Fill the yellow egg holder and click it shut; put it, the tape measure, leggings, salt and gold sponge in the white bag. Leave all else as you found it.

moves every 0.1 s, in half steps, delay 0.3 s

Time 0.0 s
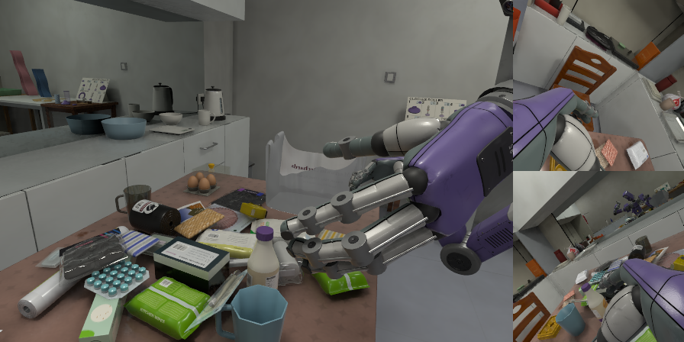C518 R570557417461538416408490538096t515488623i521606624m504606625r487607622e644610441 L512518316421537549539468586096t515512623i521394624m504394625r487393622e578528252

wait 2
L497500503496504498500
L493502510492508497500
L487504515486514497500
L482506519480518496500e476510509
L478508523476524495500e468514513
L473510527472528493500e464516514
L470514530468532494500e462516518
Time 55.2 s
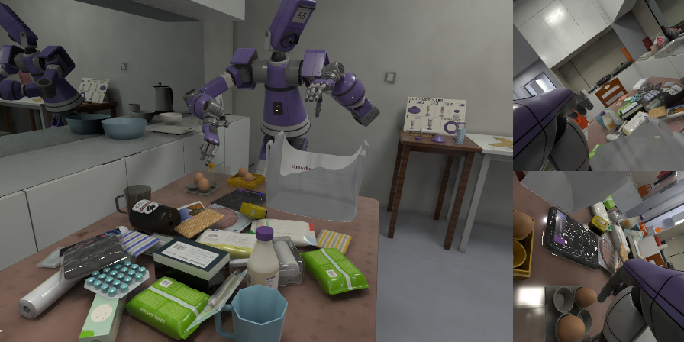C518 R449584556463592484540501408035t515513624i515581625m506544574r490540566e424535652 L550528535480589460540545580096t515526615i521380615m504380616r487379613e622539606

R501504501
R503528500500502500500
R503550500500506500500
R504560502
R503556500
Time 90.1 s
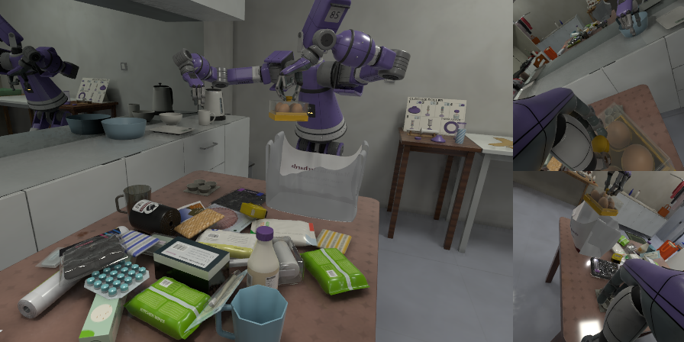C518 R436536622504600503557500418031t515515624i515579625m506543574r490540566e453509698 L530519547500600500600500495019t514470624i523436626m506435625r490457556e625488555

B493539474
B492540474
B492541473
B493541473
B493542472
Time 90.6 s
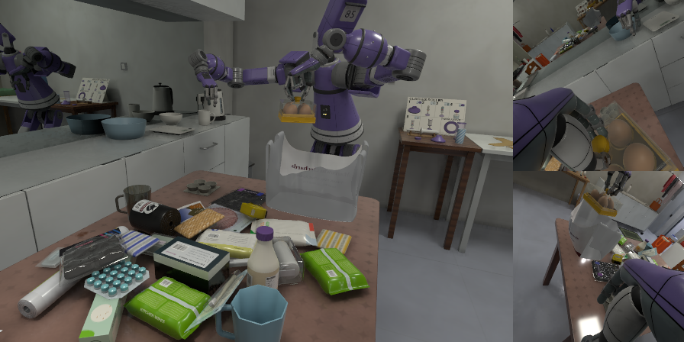C518 R450536626505600502550500413031t515515624i515579625m506543574r490540566e474509700 L538519543500600500599500486019t514470624i524437625m506435625r490457556e633488543

B492542473
B492543472
B492543473
B492544472
B492543472
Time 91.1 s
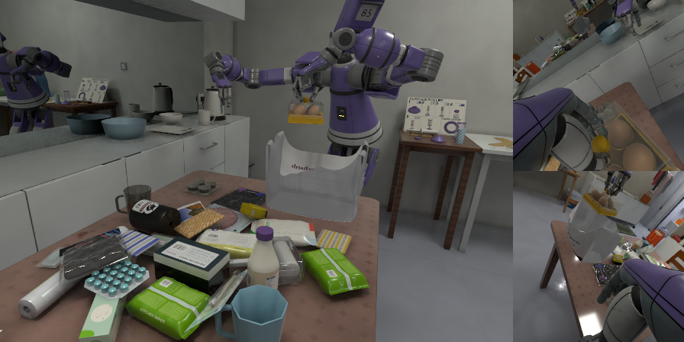C518 R468536630505600502540500408031t515515624i515579625m506543574r490540566e503509701 L546519538500600500597500476019t514470624i524437625m506435625r490457556e641488526

B493543472
B493542472
Lt502487497 B493542473
B492542473
B492541473
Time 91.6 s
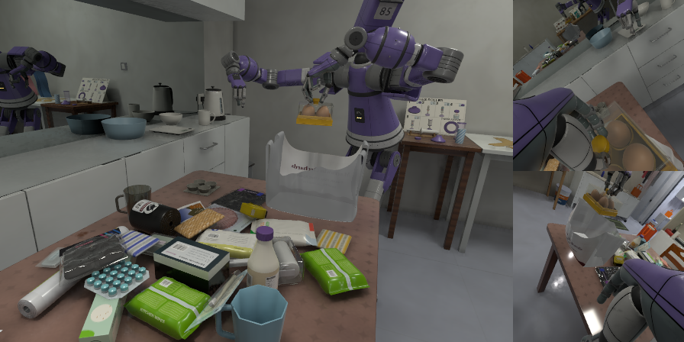C518 R484536632505600501532500405031t515515624i515579625m506543574r490540566e522509699 L553519533500600500594500467019t514470624i524437625m506435625r490457556e646488514

B492541473
B493540474
B493541474
B493540474
B493539474
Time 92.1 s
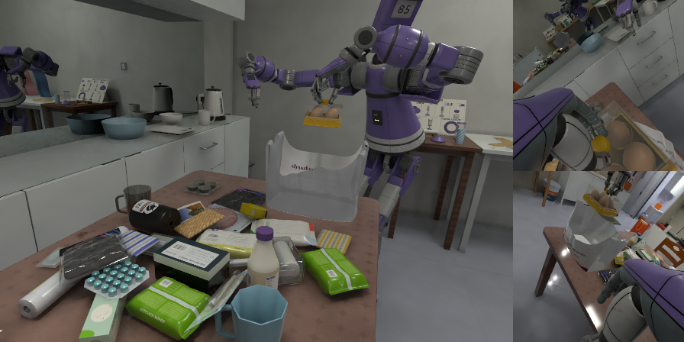C518 R502536632505600501521500402031t515515624i515579625m506543574r490540566e550509694 L560519526500600500590500457019t515470624i524437625m506435625r490457556e651488495

B493537475
B493537476
B493536477
B494536477
B494534478
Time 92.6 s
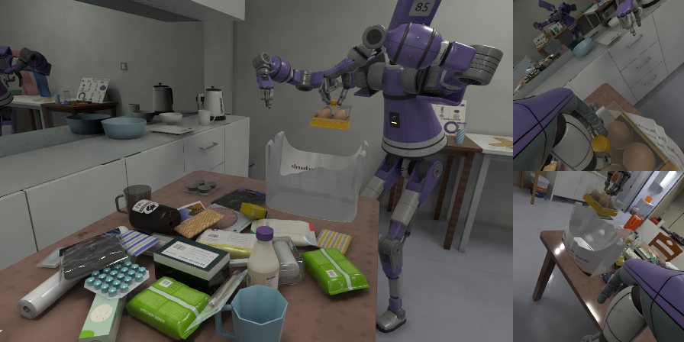C518 R518536631505600500512500401031t515515624i515579625m506543574r490540566e571509688 L565519520500600500586500448019t515470624i524437625m506435625r490457556e653488481

B494533479
B494531480
B494530480
B495528481
B495527482
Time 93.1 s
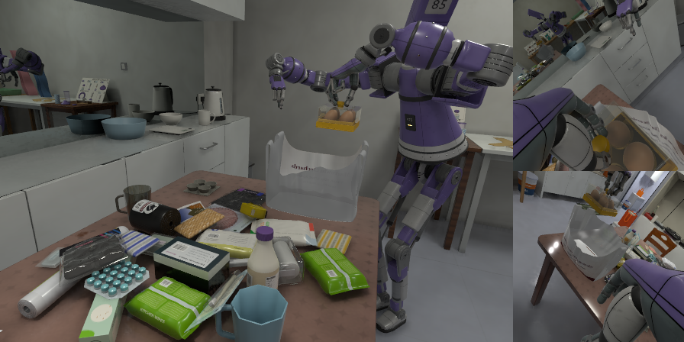C518 R531536628505600500504500400031t515515624i515579625m506543574r490540566e589509681 L570519513500600500581500442019t515470624i524437625m506435625r490457556e654488468

B495526483
Lt503487496 B495525484
B496523486
B496521486
B496519487
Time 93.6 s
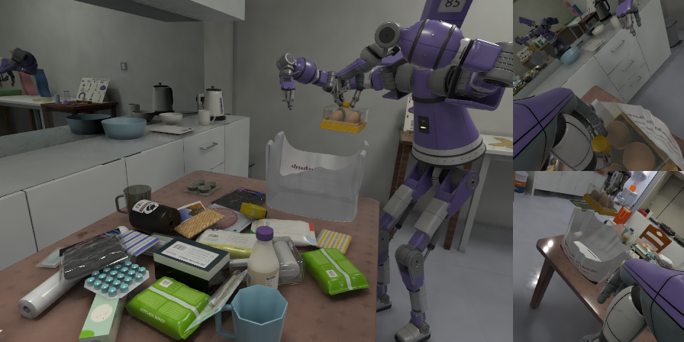C518 R542536625505600500497500400031t515515624i515579625m506543574r490540566e602509675 L573519509500600500577500436019t515470624i524437625m506435625r490457556e654488458

B496518488
B497516490
Lt500487496i498507498 B497514491
B498512492
B498511493
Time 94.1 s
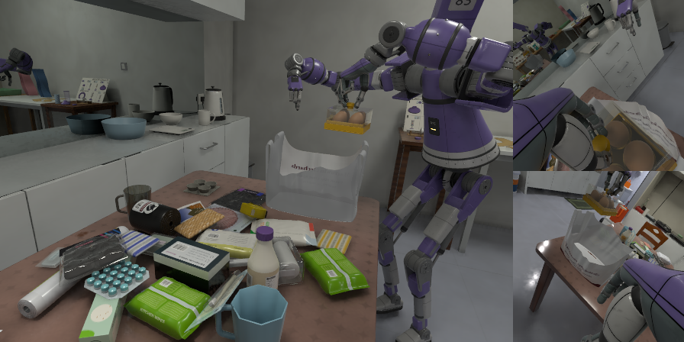C518 R549536623505600499493500400031t515515624i515579625m506543574r490540566e610509670 L575519505500600500574500433019t516469624i525436625m506435625r490457556e653488452

B498509494
B498507495
B499505497
B500503498
hold
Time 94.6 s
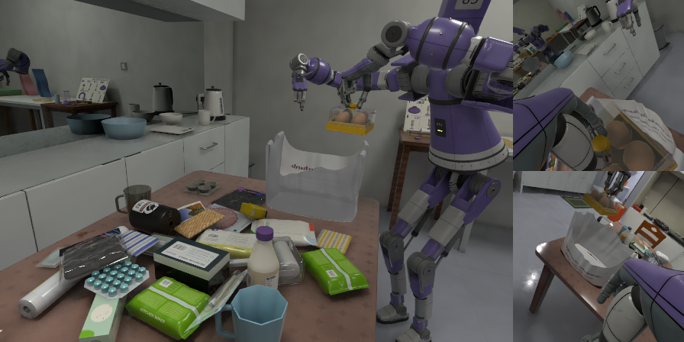C518 R553536621505600499490500401031t515515624i515579625m506543574r490540566e616509667 L576519503500600500572500431019t516469624i524436625m506435625r490457556e653488447

B500501499
B499503497
B499505495
B500507493
B500509491
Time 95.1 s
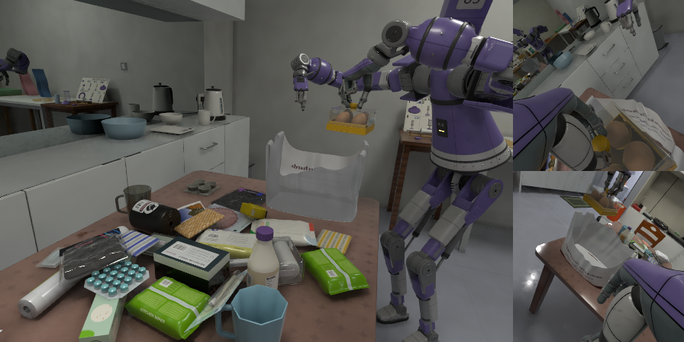C518 R554536621505600499489500401031t515515624i515579625m506543574r490540566e618509666 L576519502500600500572500430019t516469624i524436625m506435625r490457556e652488446

B500511489
B499513487
Lt499487496i499506498 B499514485
B499516483
B500518480
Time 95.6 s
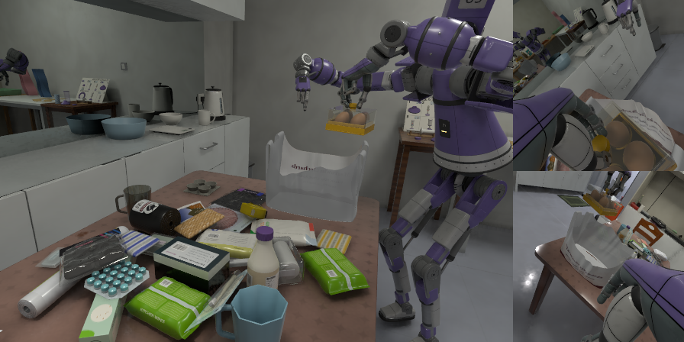C518 R558536621505600499486500401031t515515624i515579625m506543574r490540566e623509664 L575519502500600500570500428019t516469624i524436625m506435625r490457556e650488442

B500520479
B499522477
B499524475
B499526473
B500527472
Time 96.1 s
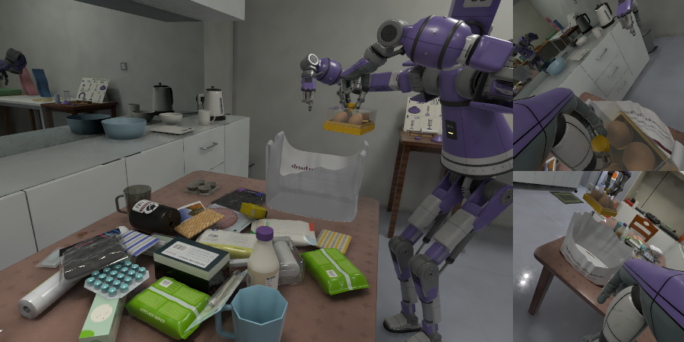C518 R564536621505600499479500402031t515515624i515579625m506543574r490540566e633509659 L574519501500600500564500424019t514469624i524436625m506435625r490457556e644488437

B500528471
B499530468
B499531467
B499533466
B499534465
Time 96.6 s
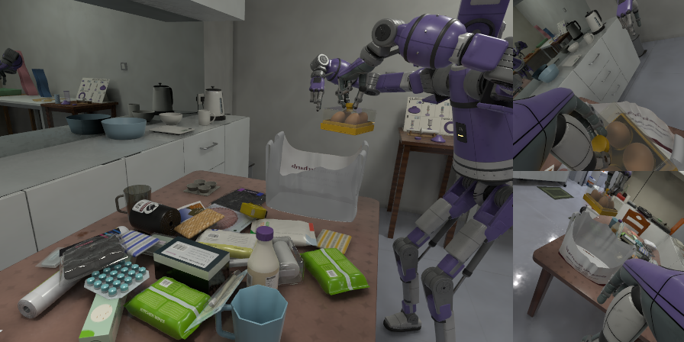C518 R573536621505600498470500404031t515515624i515579625m506543574r490540566e644509653 L572519500500600500557500418019t514469624i524436625m506435625r490457556e636488430

B499535463
Lt502487496 B500536461
B500538460
B500538460
B499539459
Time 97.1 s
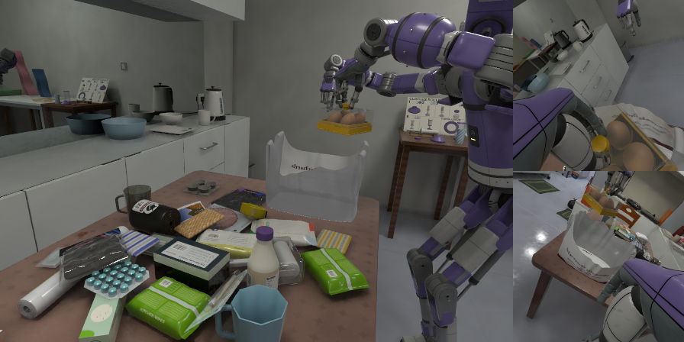C518 R587536618505600497457500410031t515515624i515579625m506543574r490540566e664509639 L569519499500600500545500411019t514469624i524436625m506435625r490457556e621488420

B499539459
B499541457
B500541458
B500541457
B500542456
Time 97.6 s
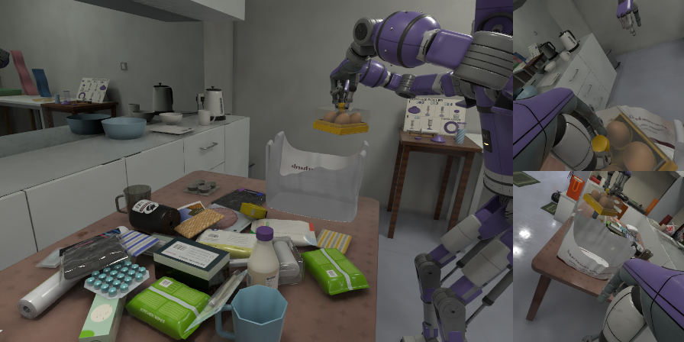C518 R602536614504600497444500417031t515515624i515579625m506543574r490540566e680509623 L566519499500600500531500405019t515469624i524436625m506435625r490457556e605488413

B499543455
B499543455
B499542455
B500542455
B500542456
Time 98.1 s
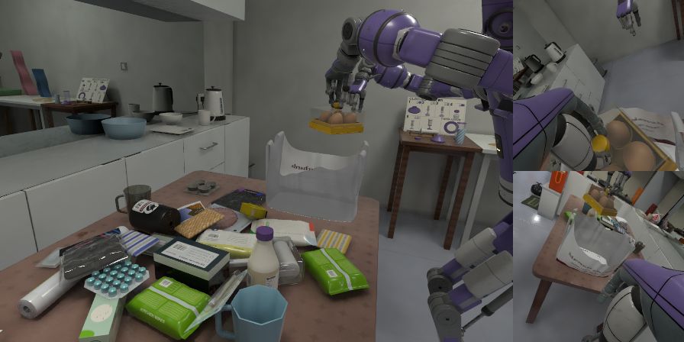C518 R616536607504600496432500427031t515515624i515579625m506543574r490540566e695509603 L562519499500600500516500401019t515469624i524436625m506435625r490457556e587488407

B500542456
B499542456
B499541457
B499540458
B500541457
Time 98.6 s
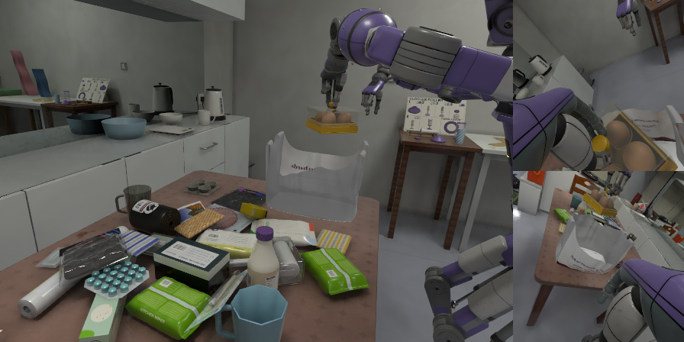C518 R628536598503600496422500438031t515515624i515579625m506543574r490540566e704509585 L558519500500600500501500400019t515469624i524436625m506435625r490457556e572488405

B500540458
B500539459
B499537461
B499537462
B499536462
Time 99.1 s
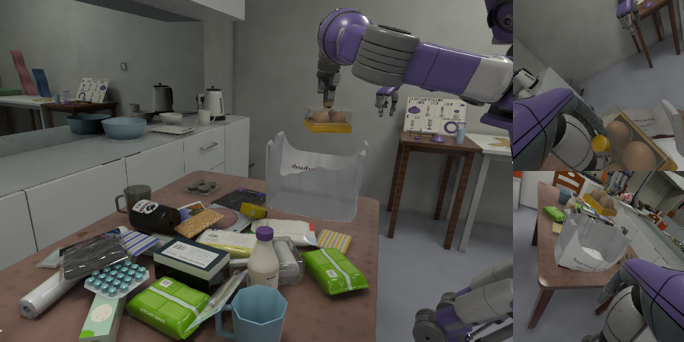C518 R639536587502600495413500451031t515515624i515579625m506543574r490540566e712509562 L555519501500600500485500401019t515469624i524436625m506435625r490457556e554488406

B499535463
B499533465
B500533466
B500531467
B499530468
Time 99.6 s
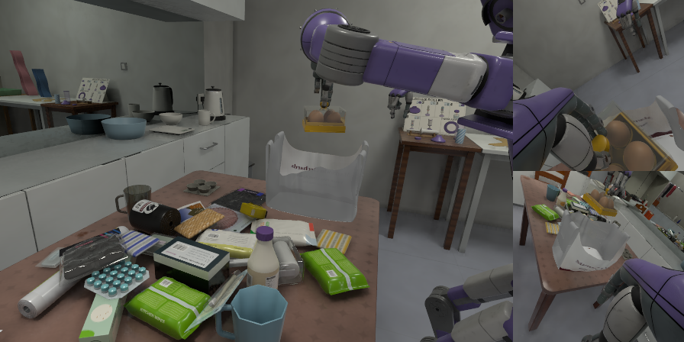C518 R647536576502600495407500463031t515515624i515579625m506543574r490540566e717509541 L552519502500600500472500404019t515469624i524436625m506435625r490457556e538488408

B499528470
B499527472
B499525474
B499523476
B500521478
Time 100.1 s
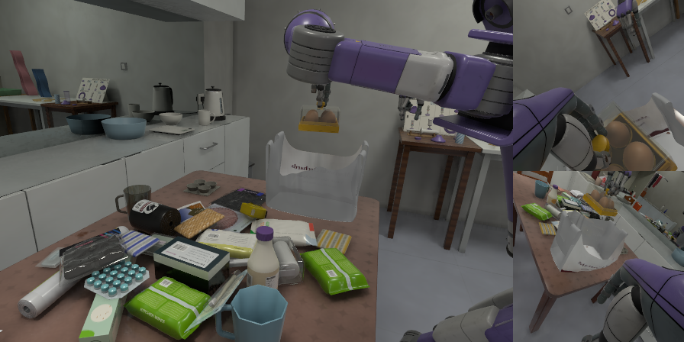C518 R654536565501600495403500476031t515515624i515579625m506543574r490540566e718509520 L550519504500600500460500409019t515469624i524436625m506435625r490457556e522488413

Lt500487496i499506499 B500520479
B500518481
B499516483
B499514485
B499512487
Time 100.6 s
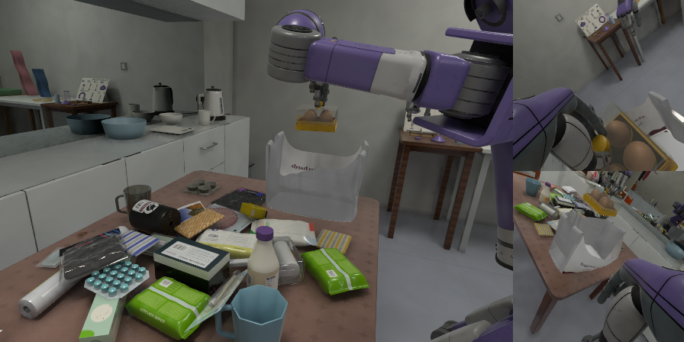C518 R656536558501600495401500483031t515515624i515579625m506543574r490540566e717509509 L548519505500600500453500412019t515469624i524436625m506435625r490457556e515488416

B500510489
B500508492
B500506494
B500505496
hold
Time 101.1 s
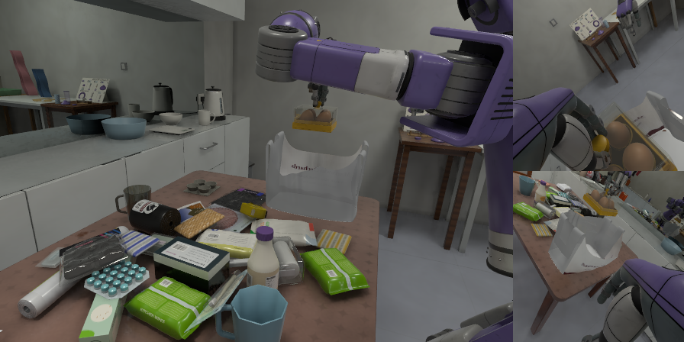C518 R658536553500600495401500489031t515515624i515579625m506543574r490540566e716509501 L547519506500600500448500415019t515469624i524436625m506435625r490457556e509488419

hold
hold
hold
hold
hold
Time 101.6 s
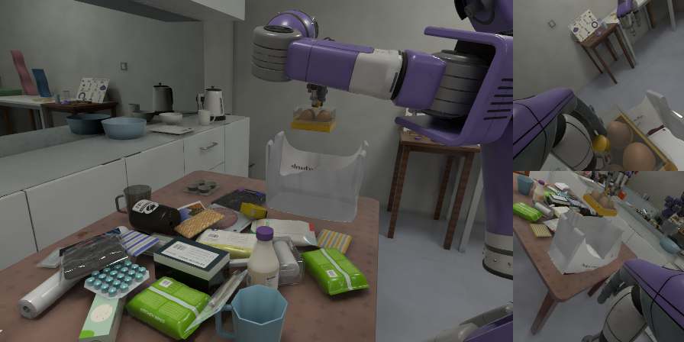C518 R658536552500600495401500490031t515515624i515579625m506543574r490540566e716509499 L547519506500600500447500415019t515469624i524436625m506435625r490457556e508488419

hold
L503504500
L515534502
L528568504500502500500
L537588504500504500500
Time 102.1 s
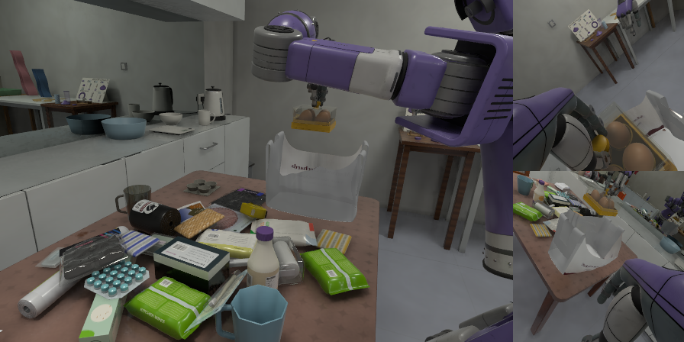C518 R658536552500600495401500490031t515515624i515579625m506543574r490540566e716509499 L547519506500600500447500415019t515469624i524436625m506435625r490457556e508488419

L538588506
L537588504500502500500e502530511
L537586504500504500500e504528513
L537586504e508532520
L537588504500502500500e509536522
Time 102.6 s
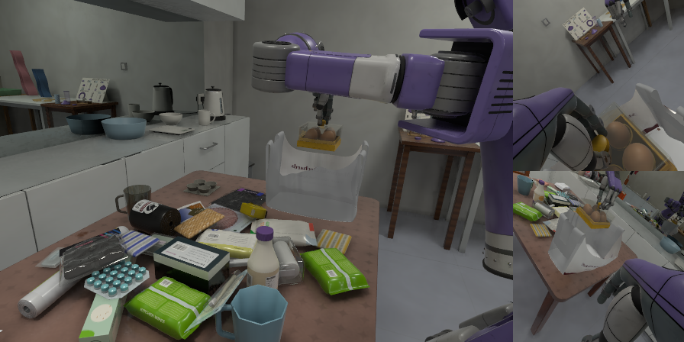C518 R658536552500600495401500490031t515515624i515579625m506543574r490540566e716509499 L555538507500600500445500416019t515469624i524436625m506435625r490457556e508497422

L535588503501502501500e510538520
L532584503503502500500e511538517
L528582501501502499500e512540516
L523580498500502500500e512540513
L520578498e512538510
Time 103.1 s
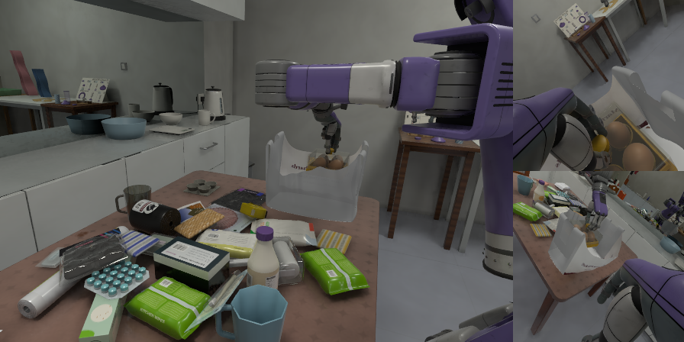C518 R658536552500600495401500490031t515515624i515579625m506543574r490540566e716509499 L564562508500600500443500418019t515469624i524436625m506435625r490457556e510506427

L513574496e511536509
L510564496e510534505
L506552497e508528503
L503536500e507518502
L501532499t501491497i499505499m500506498e504514502
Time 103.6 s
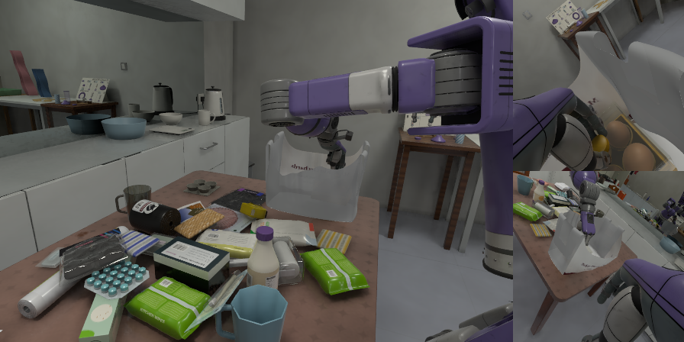C518 R658536552500600495401500490031t515515624i515579625m506543574r490540566e716509499 L569581508500600500442500418019t515469624i524436625m506435625r490457556e513515430

L500514500t500497499i500502499m500502499
Lt500501500i500499500m500499500
L499500499i500498500m500498500
Lt500501500i500498500m500498500
Lt500502500i500497500m500497500
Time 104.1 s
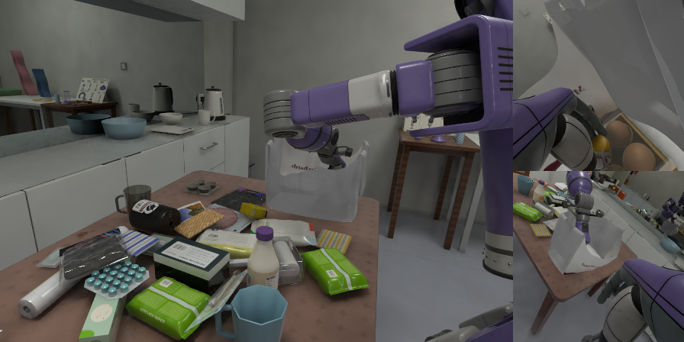C518 R658536552500600495401500490031t515515624i515579625m506543574r490540566e716509499 L570591508500600500442500418020t515470624i524436625m506435625r490457556e515520431

Lt500506500i500494500m500495500r500501502
Lt500510500i500492500m500492500r500501505
Lm500494500r500501505
Lr500501505
Lr500501505
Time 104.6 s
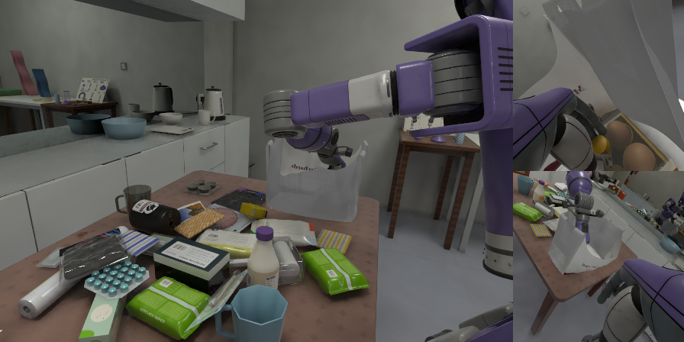C518 R658536552500600495401500490031t515515624i515579625m506543574r490540566e716509499 L570591508500600500442500418028t514474624i524431625m507430625r490457556e515520431

Lr500501504
Lt501500500r500501503
hold
hold
hold
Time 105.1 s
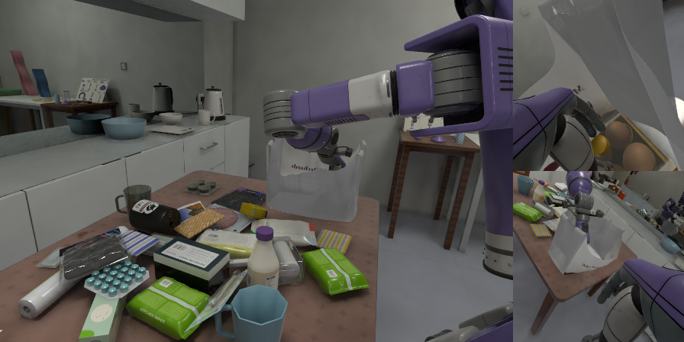C518 R658536552500600495401500490031t515515624i515579625m506543574r490540566e716509499 L570591508500600500442500418042t514482624i524425625m507424626r490459565e515520431

L500470500
L496440498
L486414494499494499500
L477406486497490497500
L467398482497486497500e475444464
L459404476497484497500t500503500i500497500m500498500
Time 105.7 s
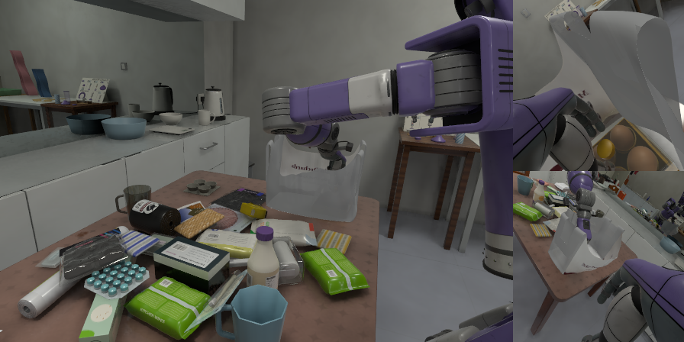C518 R658536552500600495401500490031t515515624i515579625m506543574r490540566e716509499 L569583508500600500443500418042t515482624i524425625m507424626r490460566e512515429

L443414468496478496500t500508500i500491500m500492500
L428434457495474494500t500513500i500486500m500487500
L417458451493472493500t500516500i500484500m500484500
L410476447495472491500t500518500i500486500m500483500
L406490445496472493500t500517499i499488500m500483500
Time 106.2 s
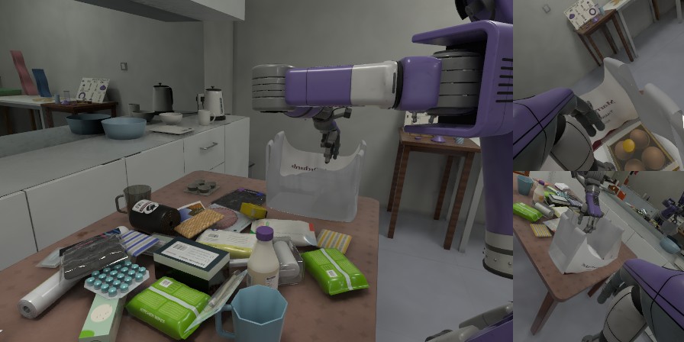C518 R658536552500600495401500490031t515515624i515579625m506543574r490540566e716509499 L560561502503600498455500411049t515485624i524421625m507421626r490460566e507505419

L405494444496470493500t500511498i499492499e494490408
L405496446495470491500i500493499e499488416
L402498446495468491500
L399502446496468493500t500501500
L399508449496466493500
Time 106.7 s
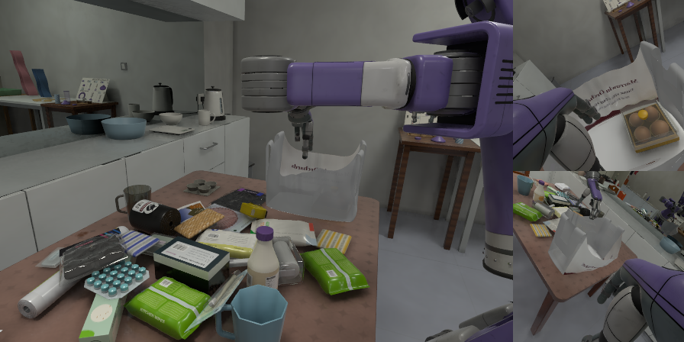C518 R658536552500600495401500490031t515515624i515579625m506543574r490540566e716509499 L534554486512599497482499402096t515511623i523398625m507395626r490460566e503501391

L397514453498466491500
L398522458499464490500
L400526462499464490500
L400532465499464490500
L402534468500466492500
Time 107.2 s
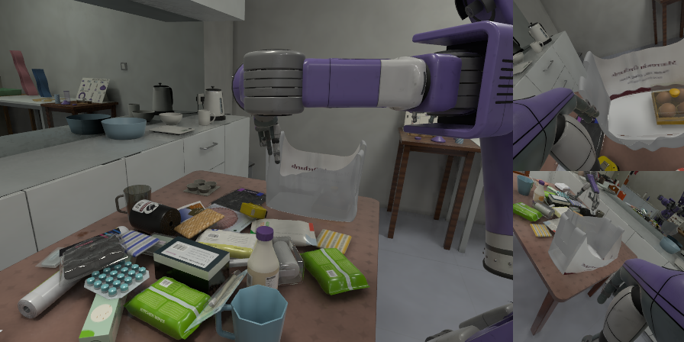C518 R658536552500600495401500490031t515515624i515579625m506543574r490540566e716509499 L509556473521598499511496401096t515512623i524394624m507394626r490460566e506501375

L399536467500464492500
L399536467502462490500
L401538469502462490500
L402536470500464492500
L409534472500466492500
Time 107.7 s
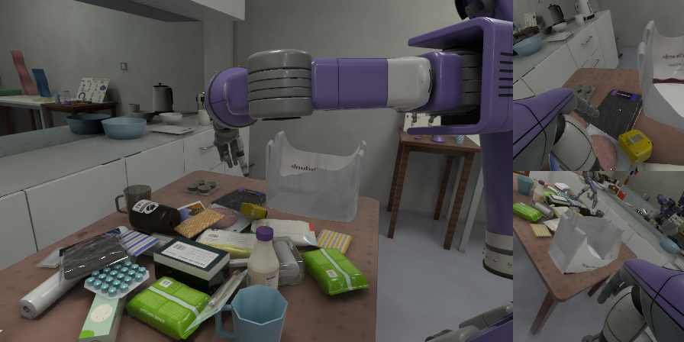C518 R658536552500600495401500490031t515515624i515579625m506543574r490540566e716509499 L486563465528596506539494408096t515512623i524394624m507394626r490460566e507502372

L443520482502478496500
L476508492
hold
L501500501499500501500
hold
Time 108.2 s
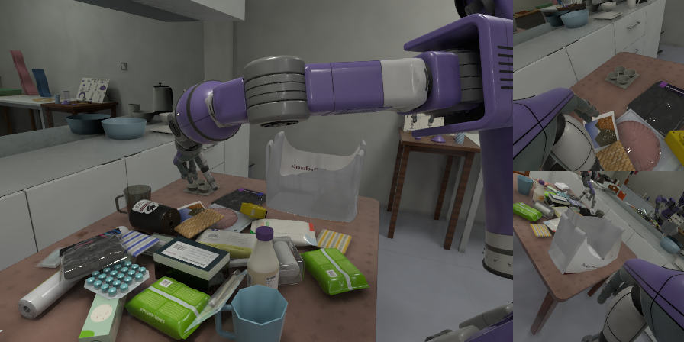C518 R658536552500600495401500490031t515515624i515579625m506543574r490540566e716509499 L463572458533593516564491423096t515512623i524394624m507394626r490460566e506504375

hold
hold
Lr500500501
Li499500500m499499500r500502513
Li498500500m498499500r499493537
Li498500500r498456552
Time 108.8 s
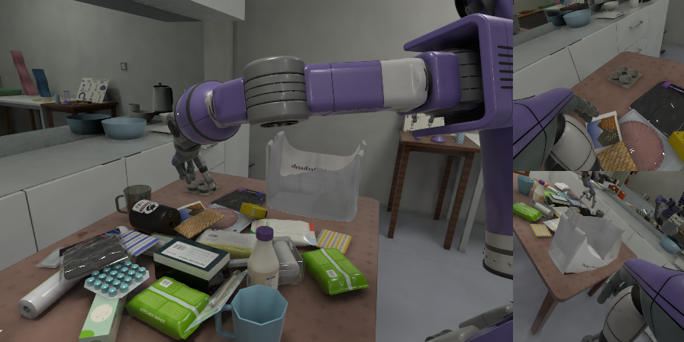C518 R658536552500600495401500490031t515515624i515579625m506543574r490540566e716509499 L463572458533593516564491424096t515512623i524394624m507394626r490460566e506504375

Li498500500r498439540
Li499500500r499450515
Lr500474500
Lr500488498
L501506501
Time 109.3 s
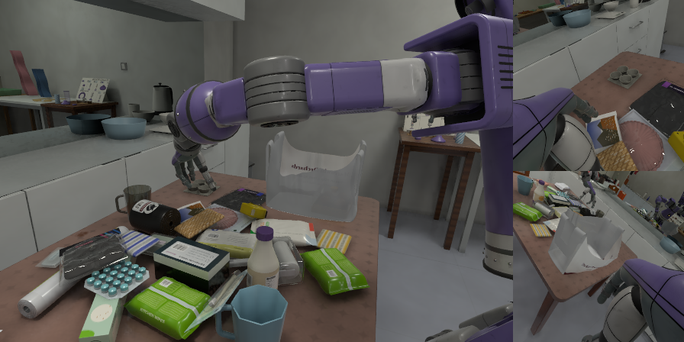C518 R658536552500600495401500490031t515515624i515579625m506543574r490540566e716509499 L463572458533593516564491424096t515512623i521394624m505393626r488411624e506504375

L507538505r500497499
L512570508500502500500
L512584508
L512580508500502500500
L511572506
